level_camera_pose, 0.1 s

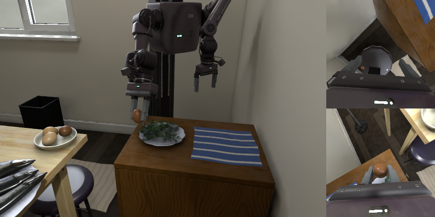R -89 357 728, -13 88 -46, -82 17 54, 40. L 219 377 1118, 0 100 0, -83 0 -56, 110. Camera 1192, 0 41 91, 100 0 0
R478589432487588454418517554040 L555594530500600500417500444110

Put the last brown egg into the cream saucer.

R465589429486590458427519565037
